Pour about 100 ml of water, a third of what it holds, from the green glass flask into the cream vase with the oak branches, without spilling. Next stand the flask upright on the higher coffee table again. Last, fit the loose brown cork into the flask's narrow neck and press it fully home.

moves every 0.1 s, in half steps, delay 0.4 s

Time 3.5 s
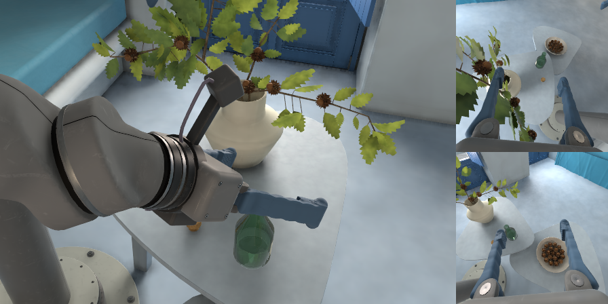C540 R516589342563558552569490428124e414497287 L476587488555565448431500428124e371558567

hold
R505506505500498500500
R513518512500494502500
R527540528498486504500
R543564544497478506500
R551584559497472506500
R552598567499470506500
R545606572501472506500
R539610573503474504500
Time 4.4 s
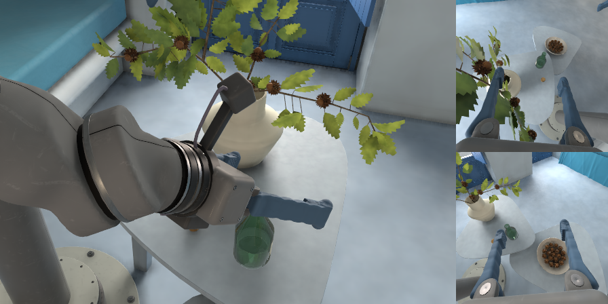C540 R519593345559559555573490432124e419499287 L476587488555565448431500428124e371558567

R531612574506476503500
R523614573506478501500
R513616570508482501500
R505618569508486499500
R498622564510490497500
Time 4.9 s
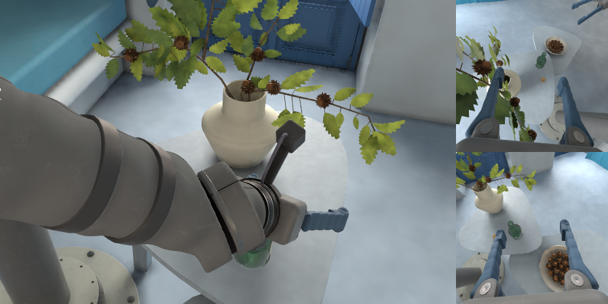C540 R528612358545560566585494448124e444515290 L476587488555565448431500428124e371558567

R493622560513492496500
R485626553513496496500
R478626546515502494500
R469626540515508494500e484630546
R462626533515514494500e456636545
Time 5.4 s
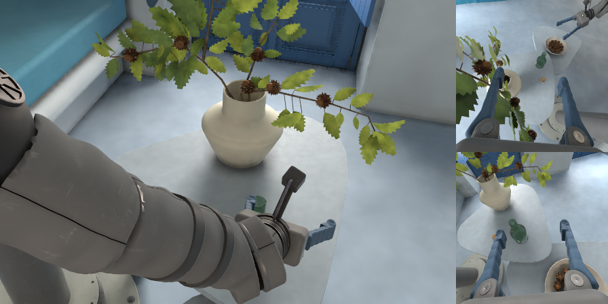C540 R531640375535555576592497460124e459538299 L476587488555565448431500428124e371558567

R454622530515518492500e430642544
R446620529515524492500e409644549
R443612537515526492500e394640557
R440600547515530494500e380636570
R448580548513528496500e388612571
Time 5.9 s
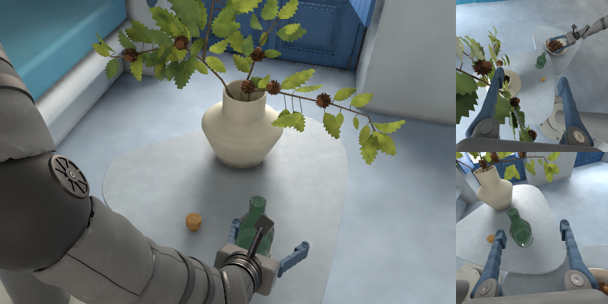C540 R525667385538544581591498458124e461565310 L476587488555565447431500428124e370558567

R461556539510522497500e410582561
R479532526506514497500e442548541
Re471524521
hold
hold
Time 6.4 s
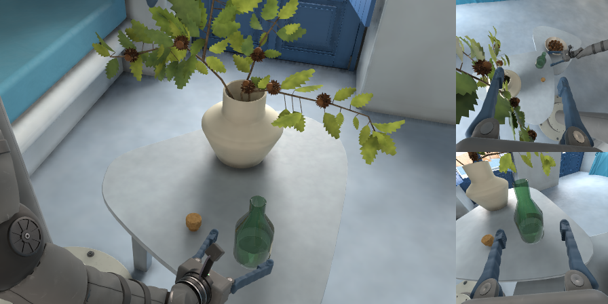C540 R514687393553533578583499444124e440595323 L476587488555565447431500428124e370558567

R500500500
hold
hold
hold
hold
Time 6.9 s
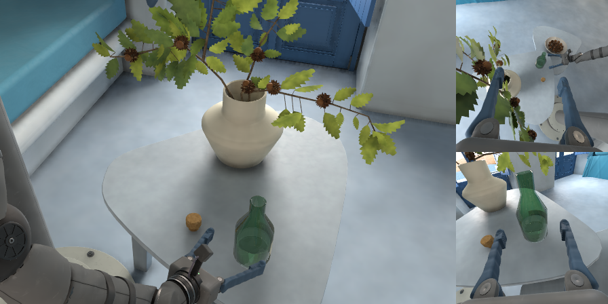C540 R512691397558530575579500439124e432601329 L476587488555565447431500428124e370558567

R507502509
R516508520
R530514538e512522546
R542520552e516530568
R547524558e522532585
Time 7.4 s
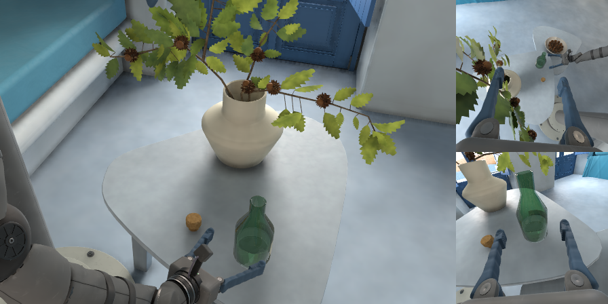C540 R512691397558530576579500439124e432601329 L476587488555565448431500428124e370558567

R549526561e531526589
R540522549
R530518538
R516512520
hold
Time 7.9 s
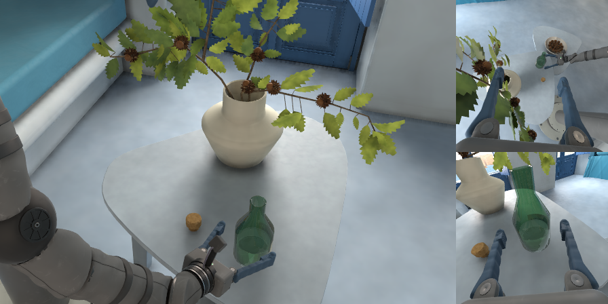C540 R518694404558530576579500439124e436606340 L476587488555565448431500428124e371558567

R502502502
R502500502498500502460
R502500500500500500460
R500500500500500500460
R500500500500500500460
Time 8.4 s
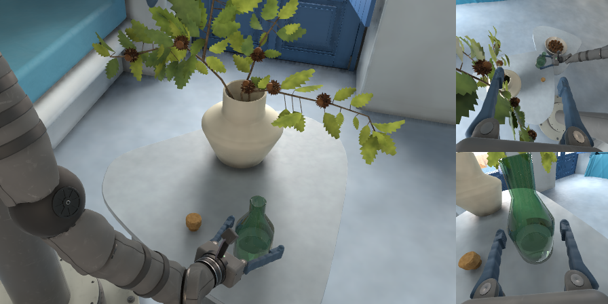C540 R524698412558530576579500439124e442608352 L476587488555565448431500428124e371558567

R500498500500500500460
R500500500500500500490
R500498500500500500490
R500498500500500500490
hold
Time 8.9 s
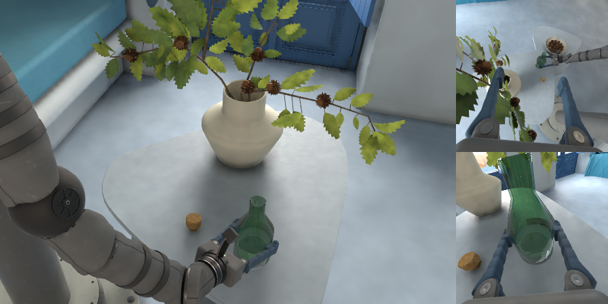C540 R524698412558531575579500439089e442608352 L476587488555565448431500428124e371558567

hold
hold
hold
hold
hold
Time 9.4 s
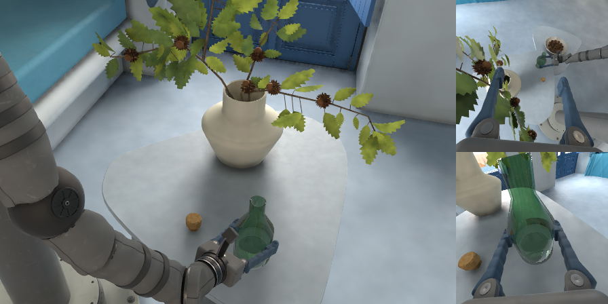C540 R524698412558531575579500439089e441608352 L476587488555565448431500428124e370558567

hold
hold
R502484500
R500466502
R493438509500498504500
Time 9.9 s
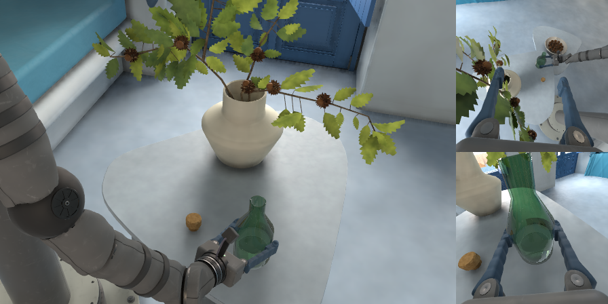C540 R524698412558531575579500439089e441608351 L476587488555565448431500428124e371558567

R483416522499494510500
R466416546499488520500
R449430570500482528500
R435446585500478534500
R432456588499476538500
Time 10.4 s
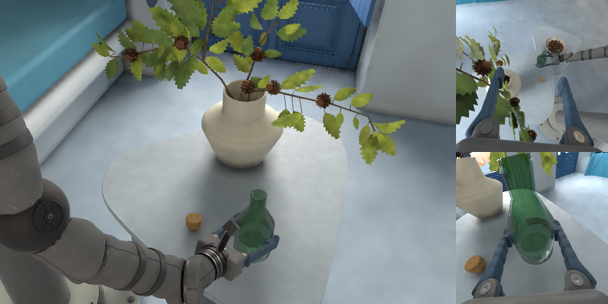C540 R524692413557532575579501439089e438607344 L476587488555565447431500428124e370558567

R432462588497476538500
R433464586497476538500
R433464584497476538500
R435464585497476540500
R435464585497476540500
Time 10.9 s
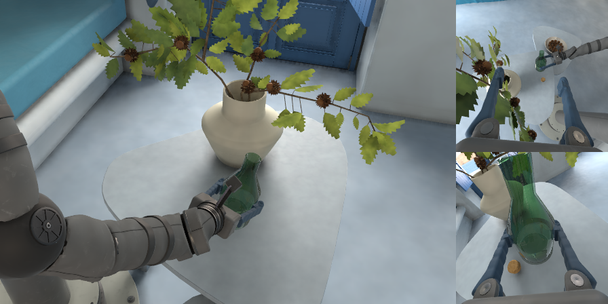C540 R512679428538545581584519450088e444596328 L476587488555565448431500428124e370558567

R437464585497476540500
R437462585497476540500e606432586
R437462585495474538500
R439460585495474538500
R439460585495476538500
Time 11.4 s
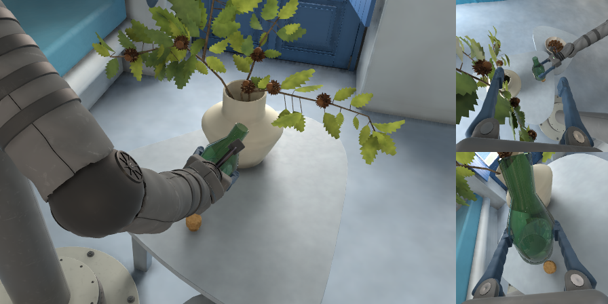C540 R498672447510553584583543463088e467583332 L476587488555565448431500428124e371558567

R439460587495476538500
R439460587495476538500
R439460585495476538500
R444462578496478534500
R456470561497484526500
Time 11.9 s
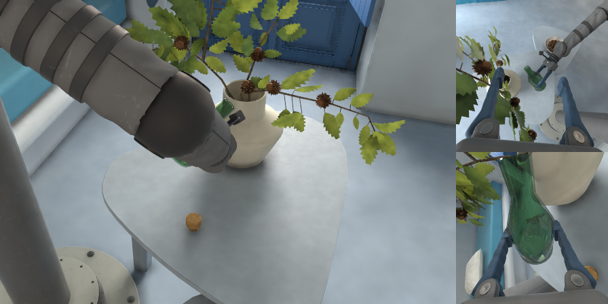C540 R484665465480554582572565475088e486571352 L476587488555565448431500428124e371558567

R468478542500490518500e504492563
R483486524501494510500e501494536
hold
hold
hold
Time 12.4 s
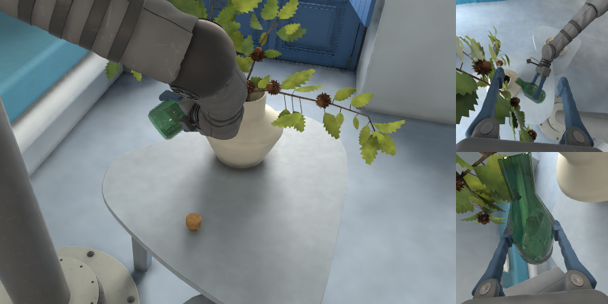C540 R471658481454548575557580483088e492565375 L476587488555565448431500428124e371558567

hold
hold
hold
hold
hold
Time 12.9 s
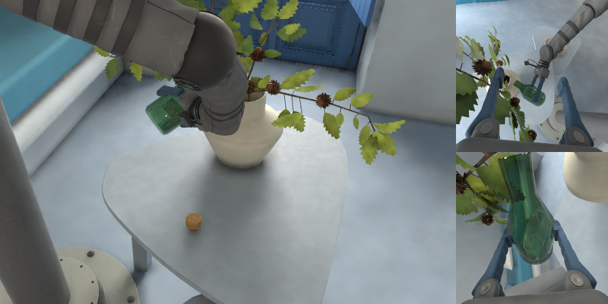C540 R470657483452546574555582484088e492564379 L476587488555565447431500428124e371558567

hold
hold
R500500500
hold
R500500500500500502500
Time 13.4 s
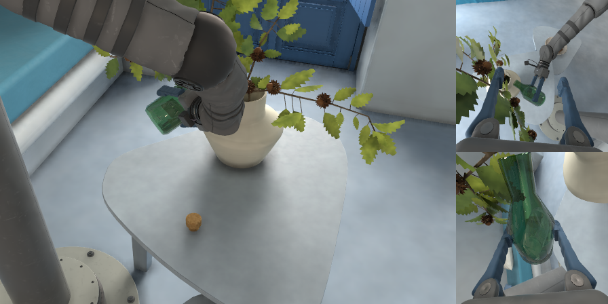C540 R470657483452546574555582485088e492564379 L476587488555565447431500428124e370558567

hold
hold
hold
R504494500498500504500
R512492503495500509500
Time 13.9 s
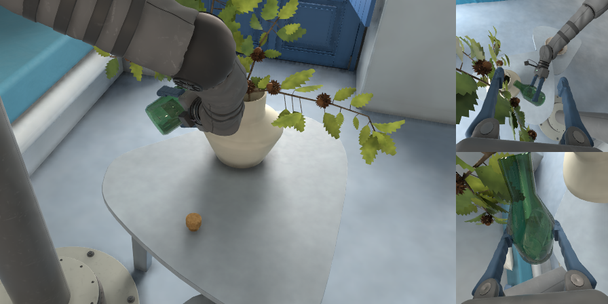C540 R470657483452546574555582484088e492565380 L476587488555565448431500428124e370558567

R525492511492500513500
R534494514492500517500
R538494517490500519500
R538494517490500519500
R532488516490500519500
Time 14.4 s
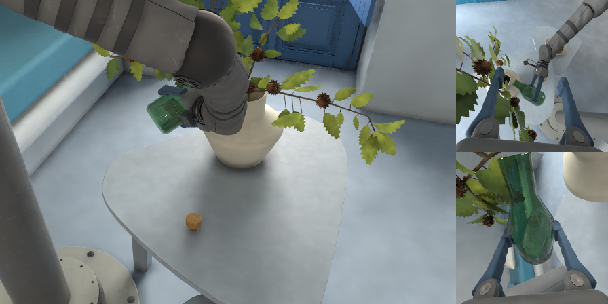C540 R471657483450546574552584483088e492564381 L476587488555565448431500428124e371558567

R523486511490502519500
R513484506492502519500
R504484500492500517500e495508509
R500484500492500517500e493510505
R498486500492500515500e496508503
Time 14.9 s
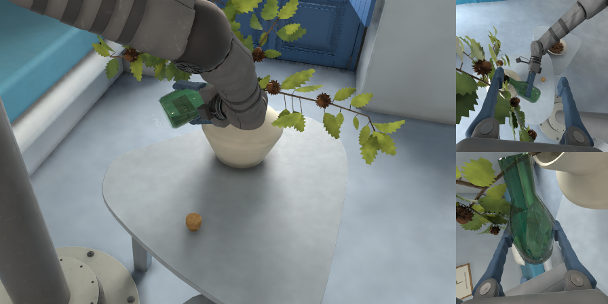C540 R479655487443543570539589477088e491565391 L476587488555565448431500428124e371558567

R500486500492500515500e495506505
R500484498492500515500
R500482500494500515500
R500482500494500513500
R500484500495500511500
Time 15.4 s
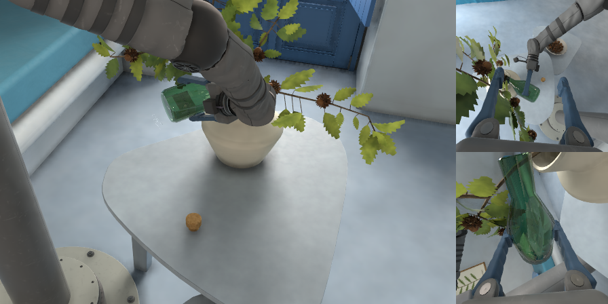C540 R479652487438540568528592471088e490566394 L476587488555565447431500428124e371558567

R502488500497500508500
R502490500497500506500
R500492500497500506500
R500492500
R500494500498500504500
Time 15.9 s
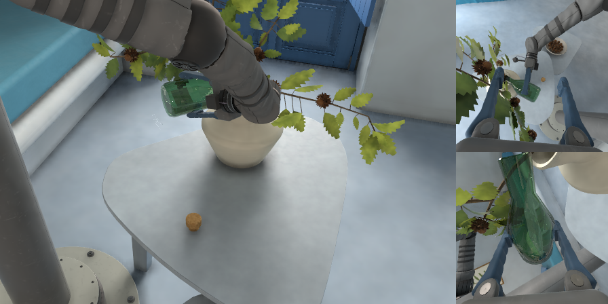C540 R479649487434537566518592466088e489566396 L476587488555565448431500428124e371558567

R500494500500500504500
R500494500500500504500
R502494500500500504500
R502494500498500504500
R500494500e499506496
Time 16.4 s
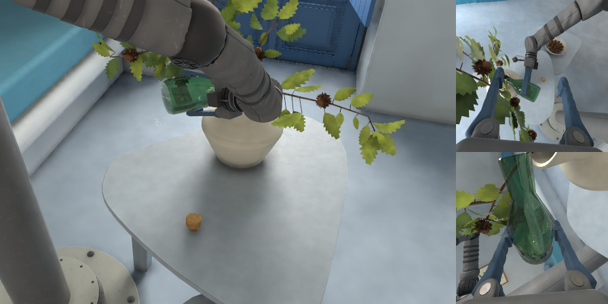C540 R479648487433536565515592465088e489566396 L476587488555565448431500428124e371558567

R500494500
R502494498500500502500
hold
R500496500500500504500
hold
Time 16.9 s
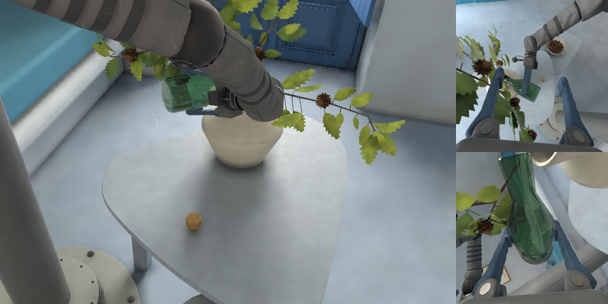C540 R479647487432535565513592464088e488566397 L476587488555565447431500428124e370558567

hold
R500496500
R500496500498500502500
R502496500
hold
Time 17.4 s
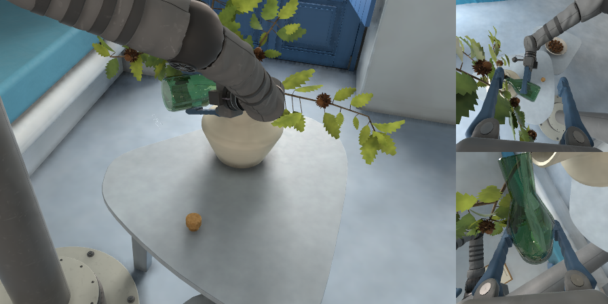C540 R480647487431534564511592463088e488567397 L476587488555565448431500428124e371558567

hold
R500498500500500498500
R500502500502500496500
R500508498505500491500
R498518498508500485500
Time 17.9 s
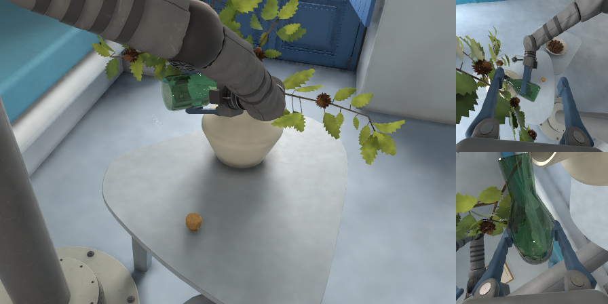C540 R480646487431534564510592462088e488567397 L476587488555565448431500428124e371558567

R498524498511500479500
R498528500511500475500
R502528500514502471500
R502524500516502470500
R502520500513500473500
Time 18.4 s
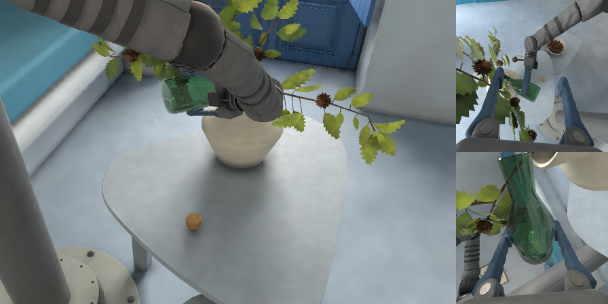C540 R480648487433536565516592465088e488567396 L476587488555565447431500428124e371558567

R504514500511500479500
hold
hold
hold
hold
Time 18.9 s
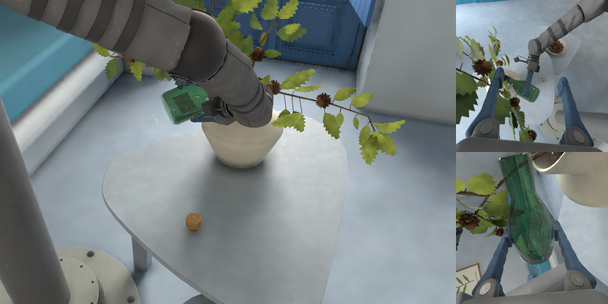C540 R480654487441542569533591474088e489568390 L476587488555565447431500428124e370558567

hold
hold
hold
hold
hold
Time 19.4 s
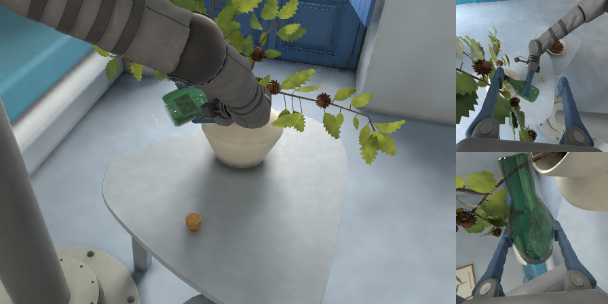C540 R480655488443543570538589476088e489569389 L476587488555565448431500428124e370558567

hold
hold
hold
hold
R493500495503500494500
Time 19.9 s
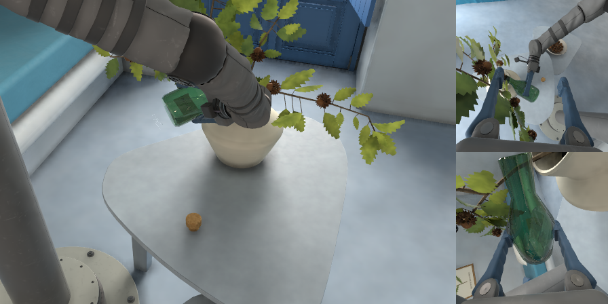C540 R480655487443543570538589476088e489569389 L476587488555565448431500428124e370558567

R481504488505500489500
R467508476509500479500
R460512463512502471500
R472516448512506465500
R496522437513510461500
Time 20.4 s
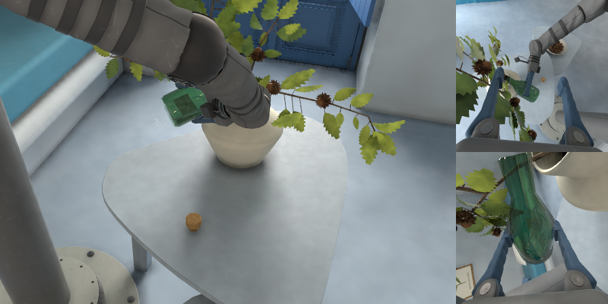C540 R479655487444543571539589477088e489569388 L476587488555565447431500428124e370558567

R523528428509516461500
R542532423507520461500
R552534420505522462500
R555536418505522462500
R557536418503522462500
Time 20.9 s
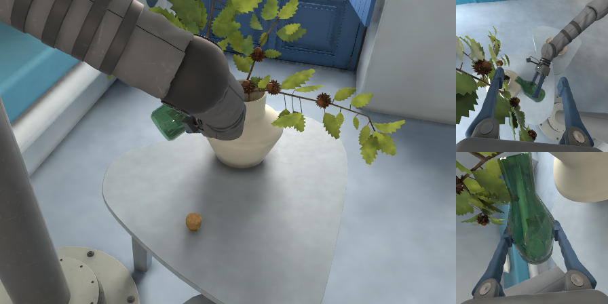C540 R474659478459549576559578481088e490569371 L476587488555565447431500428124e370558567

R557536418503522460500
R557536418503524460500
R557536418505524460500
R559536417505524460500
R559536415505524460500
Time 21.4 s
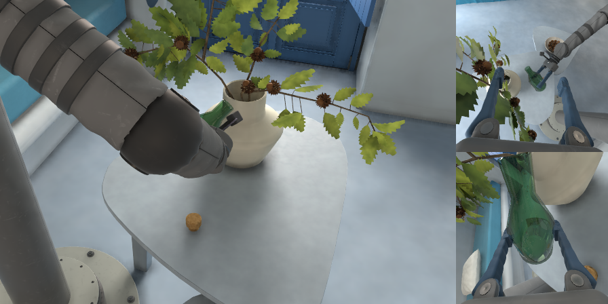C540 R486667461487555583576559473088e482574348 L476587488555565447431500428124e370558567

R559536415503524460500
R557534414503524460500
R557536414505524460500e366570495
R557536412505526460500e371570516
R555538412505526460500
